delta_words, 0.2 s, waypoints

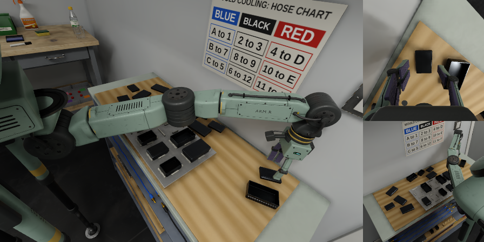R 365 474 338, 0 100 0, -28 0 -96, 66. Base. Camera 1392, 5 65 76, 100 -7 0

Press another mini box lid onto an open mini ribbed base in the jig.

R down 16 near 1 ccw 1 close 7 B500500500
